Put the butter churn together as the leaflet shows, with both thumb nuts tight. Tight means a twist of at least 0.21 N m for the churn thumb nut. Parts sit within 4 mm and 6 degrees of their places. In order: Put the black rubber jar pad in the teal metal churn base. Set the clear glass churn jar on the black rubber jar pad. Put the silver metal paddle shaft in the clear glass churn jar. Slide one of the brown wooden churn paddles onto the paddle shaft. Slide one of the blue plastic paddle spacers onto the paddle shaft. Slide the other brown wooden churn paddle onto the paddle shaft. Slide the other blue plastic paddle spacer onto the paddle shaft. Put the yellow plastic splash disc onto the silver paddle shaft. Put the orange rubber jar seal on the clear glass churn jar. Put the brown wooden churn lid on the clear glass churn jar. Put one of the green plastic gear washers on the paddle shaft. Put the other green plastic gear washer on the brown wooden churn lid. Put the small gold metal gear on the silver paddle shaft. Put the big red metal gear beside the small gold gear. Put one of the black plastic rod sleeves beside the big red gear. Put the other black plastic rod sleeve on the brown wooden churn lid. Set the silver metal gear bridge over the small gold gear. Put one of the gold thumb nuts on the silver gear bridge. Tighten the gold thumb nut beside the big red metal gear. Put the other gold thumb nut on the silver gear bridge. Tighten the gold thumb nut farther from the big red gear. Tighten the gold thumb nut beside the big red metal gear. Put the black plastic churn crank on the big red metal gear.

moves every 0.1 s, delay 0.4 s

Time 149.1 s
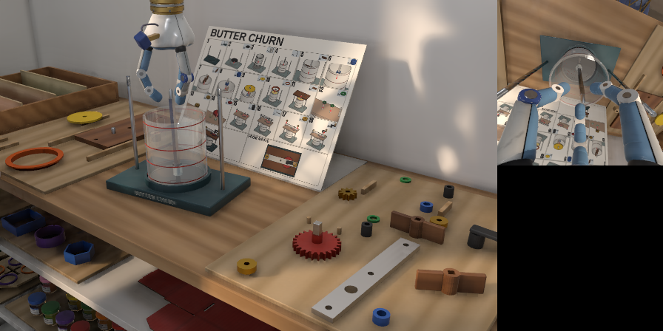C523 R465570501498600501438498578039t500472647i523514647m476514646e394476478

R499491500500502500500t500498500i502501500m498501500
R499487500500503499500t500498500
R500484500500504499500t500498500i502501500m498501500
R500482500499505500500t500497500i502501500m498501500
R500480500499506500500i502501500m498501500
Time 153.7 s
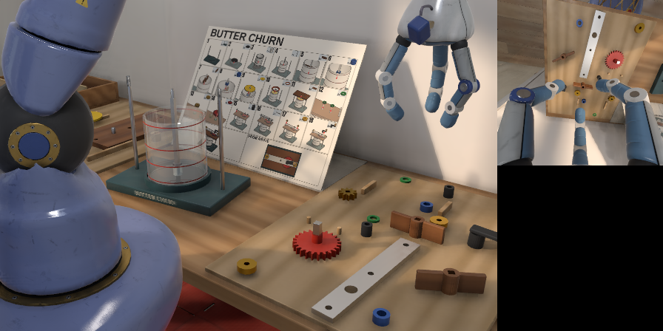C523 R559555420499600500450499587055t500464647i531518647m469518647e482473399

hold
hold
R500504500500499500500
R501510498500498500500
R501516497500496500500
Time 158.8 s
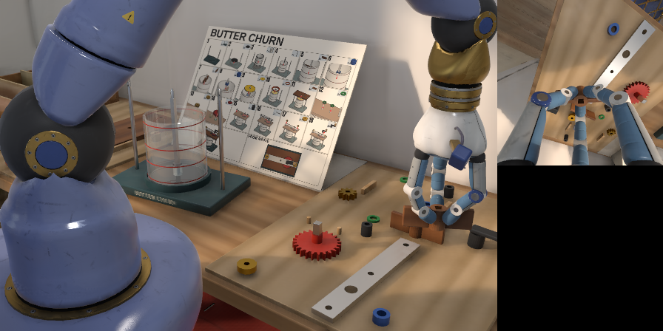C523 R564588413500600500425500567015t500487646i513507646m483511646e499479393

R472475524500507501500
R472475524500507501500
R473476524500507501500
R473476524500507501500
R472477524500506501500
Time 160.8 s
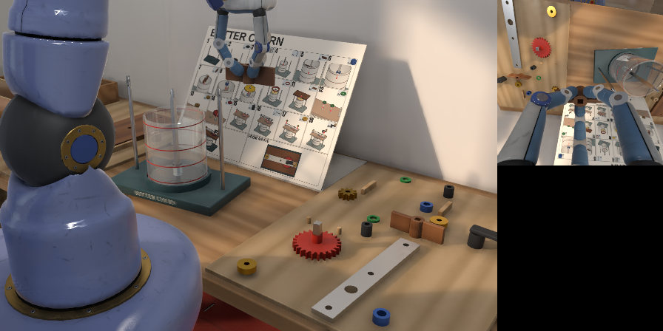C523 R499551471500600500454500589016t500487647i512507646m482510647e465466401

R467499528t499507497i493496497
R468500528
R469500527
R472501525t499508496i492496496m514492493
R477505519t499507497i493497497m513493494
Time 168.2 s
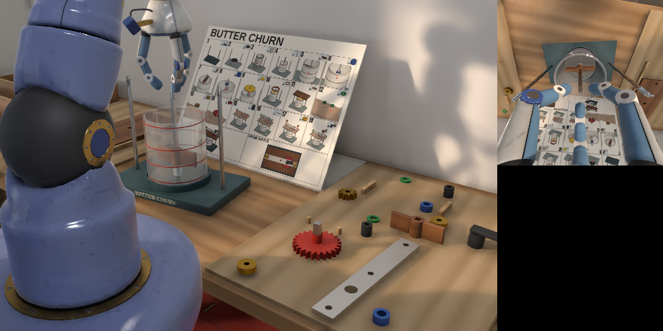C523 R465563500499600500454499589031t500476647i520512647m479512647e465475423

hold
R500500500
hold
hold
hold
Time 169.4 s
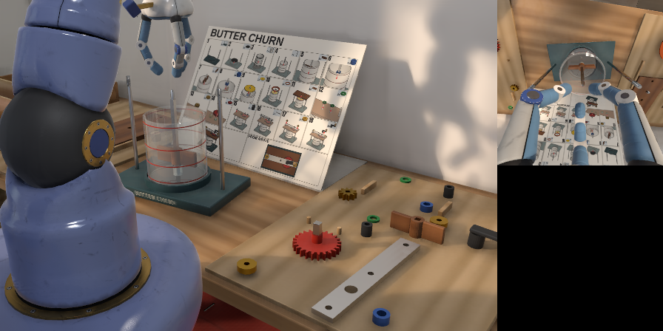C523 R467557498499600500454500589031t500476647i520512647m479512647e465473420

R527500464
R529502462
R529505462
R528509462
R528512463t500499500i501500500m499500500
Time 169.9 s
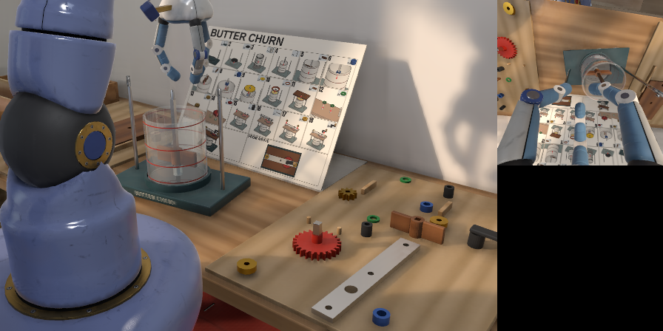C523 R477557484499600501454499589031t500476647i520512647m479512647e463468408

R528516464
R527519464
R527521464
R527520465t500499500i501501500m500501500
R527521465
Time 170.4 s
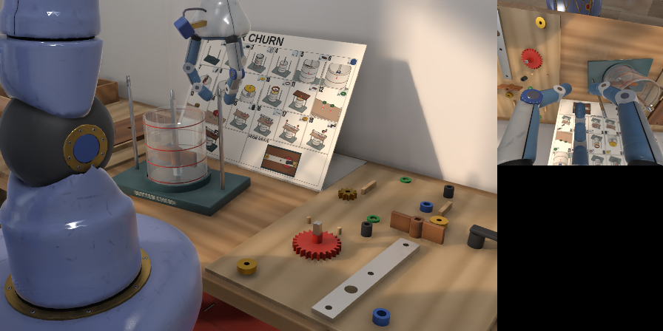C523 R492561463499600501454499589031t500476647i521512647m479512647e459465396

R526522465
R526522465
R526521465t500499500m499500500
R526521464
R526521464
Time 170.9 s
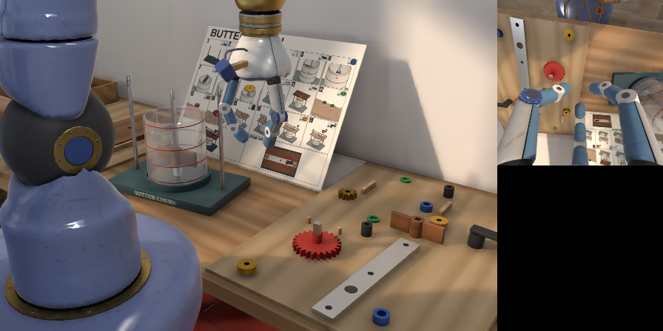C523 R506572443499600501454499589034t500475647i522512647m479513647e461464393

R526522464
R526522464i501500500
R526521465
R526521466
R525520468
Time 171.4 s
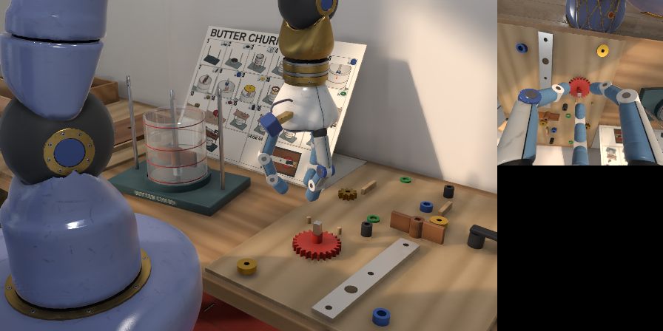C523 R520584423499600501454499589035t500474647i522513647m478513647e469466393

R523518470t500499500i501501500m499501500
R519516474
R515514480
R510513487
R507512492
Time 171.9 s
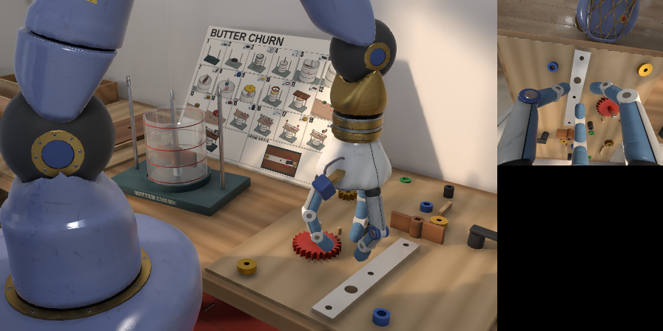C523 R532595406499600501454499589036t500474647i523513647m478513647e483470392

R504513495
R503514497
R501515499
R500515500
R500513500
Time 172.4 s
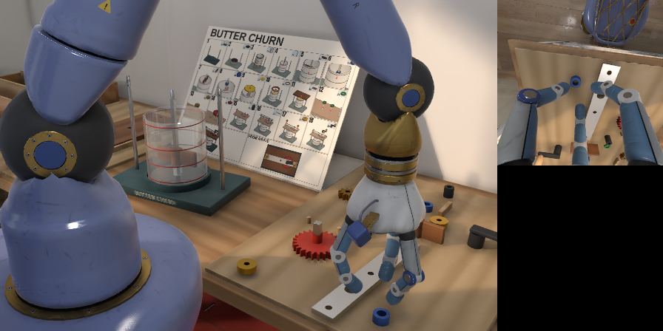C523 R541604394499600500454499589038t500473647i524514647m477514647e493475389

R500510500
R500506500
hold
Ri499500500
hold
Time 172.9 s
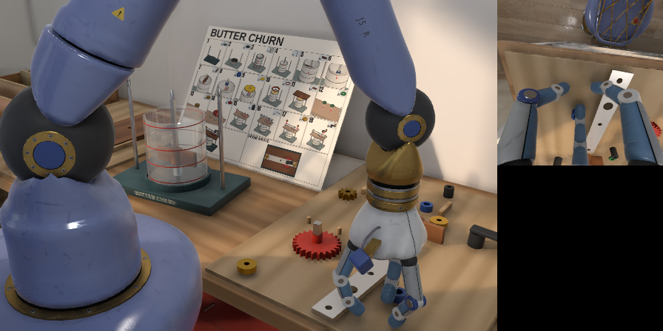C523 R542612393499600500454500589038t500473647i524514647m477514647e499479390

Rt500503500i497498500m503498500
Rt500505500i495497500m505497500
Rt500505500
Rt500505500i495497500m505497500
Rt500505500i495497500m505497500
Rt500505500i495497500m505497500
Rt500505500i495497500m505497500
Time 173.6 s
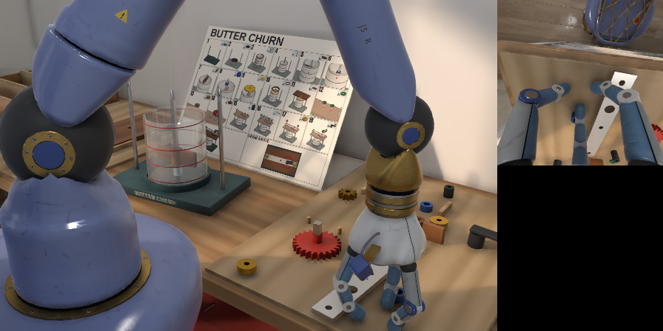C523 R542613393499600500454499589036t500474647i523513647m478513647e500480390

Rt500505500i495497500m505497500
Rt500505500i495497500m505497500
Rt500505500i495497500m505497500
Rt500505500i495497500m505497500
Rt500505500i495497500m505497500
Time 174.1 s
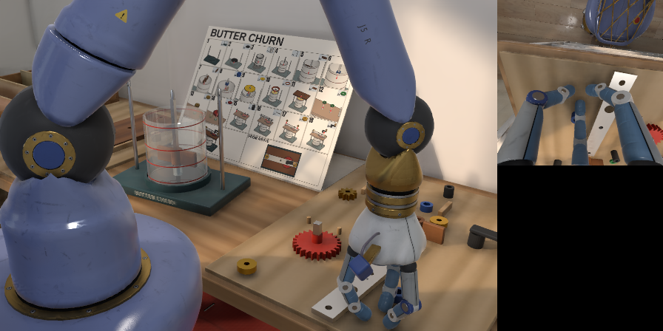C523 R542613393499600500454500589020t500482647i516509647m485509647e500480390

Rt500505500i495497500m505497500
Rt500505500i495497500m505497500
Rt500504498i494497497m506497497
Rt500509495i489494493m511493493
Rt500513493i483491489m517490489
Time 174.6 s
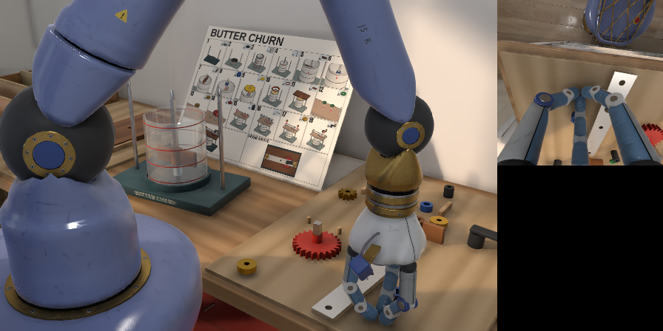C523 R542613393499600500454500589005t500490647i509505647m491505647e500480390

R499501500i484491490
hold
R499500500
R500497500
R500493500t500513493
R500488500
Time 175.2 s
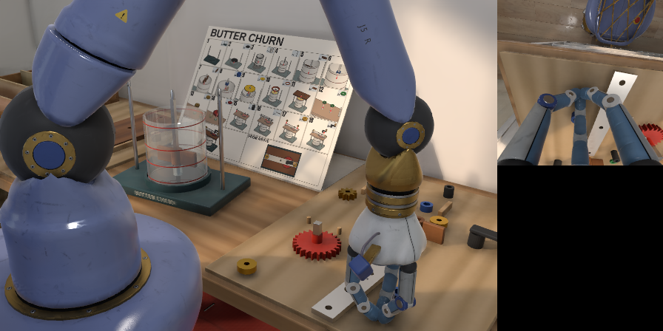C523 R542613393500600500454500589000t500493647i506503647m494503647e500480390

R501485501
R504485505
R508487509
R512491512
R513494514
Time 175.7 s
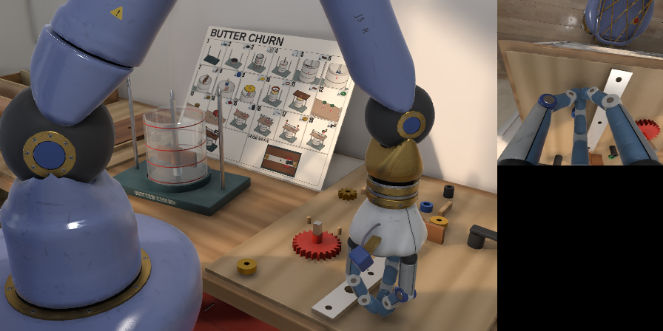C523 R542610393499600500454500589000t500494647i506503647m495504647e498478389

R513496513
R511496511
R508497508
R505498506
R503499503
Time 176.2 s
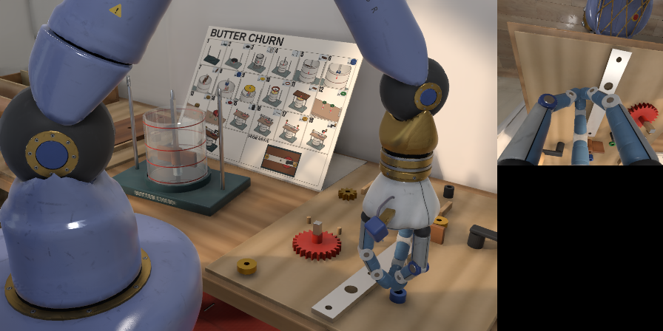C523 R547604399499600500454500589000t500494647i506503647m495504647e496477391

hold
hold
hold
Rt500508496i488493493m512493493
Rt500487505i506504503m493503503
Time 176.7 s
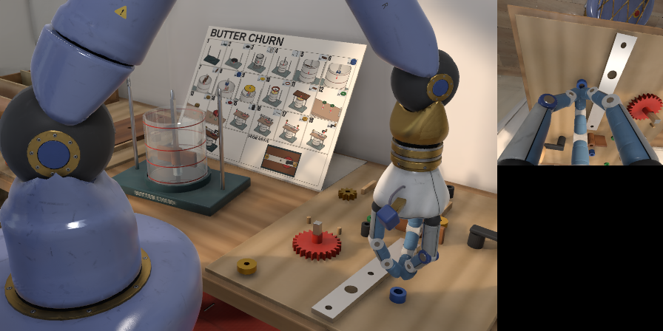C523 R550603402499600500454500589000t500494647i506503647m495504647e498478393

Rt500460507i532519507m464520507
Rt500441504i553531503m451528504
Rt500445498i551530499m447531498
Rt500465495i535520495m464521494
Rt500478494i522513493m477514493
Rt500488496
Rt500492497i507504497
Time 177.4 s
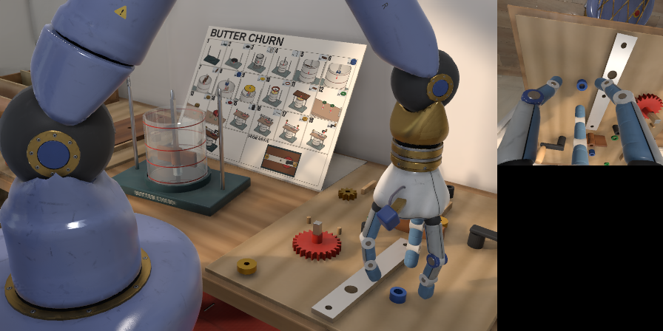C523 R550603402499600500454500589080t500448654i541524654m460523654e498478393

hold
R500501500t500506500i497498500m503498500
R500502500t500506500
R500504501t500511500i492495500m508495500
R500504502t500510499i491495499m509495499
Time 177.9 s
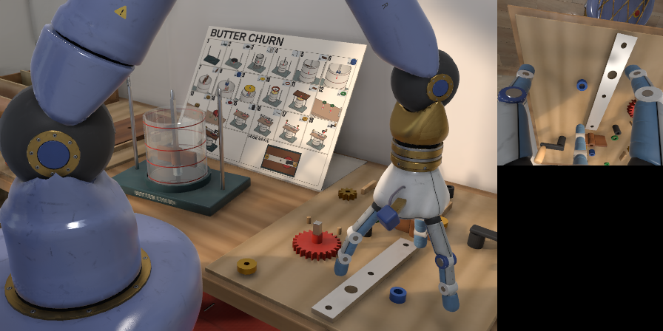C523 R550603402499600500454500589142t500417647i570541647m430541647e498478393

R500504502t500509499i491495499m509495499
R500504502t500507500i491495500m509495500
R500504502t500506500i490494500m510494500
R500504502t500505500i489494500m510494500
R499504501t500506500i490494500m510494500
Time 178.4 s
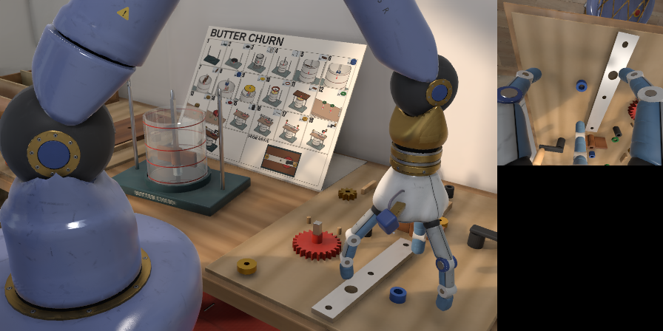C523 R550605403499600500454500589123t500430647i560535647m440535647e498479393

R500504501t500507500i490494500m510494500
R500504501t500508500i490494499m510494499
R500504500t500509500i490494495m510494495
R500504500t500509500i490494491m510494491
R500504500t500509500i489494487m511494487
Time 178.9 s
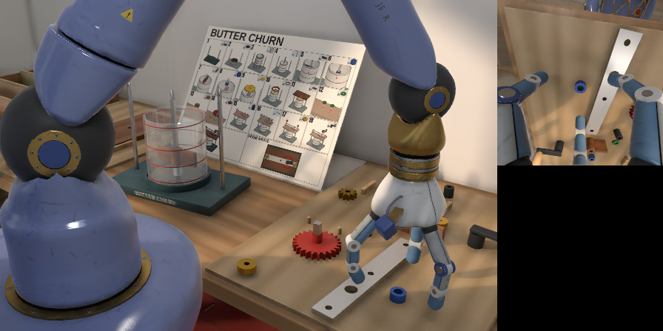C523 R550607404499600500454500589096t500439647i546527647m453527647e500480394

R500504500t500510497i490494490m511494490
R499504499t500511492i491495494m509495494
R500505499t500512488i497498498m503498498
R500506500t500512489i497498500m503498500
R500507500t500510493
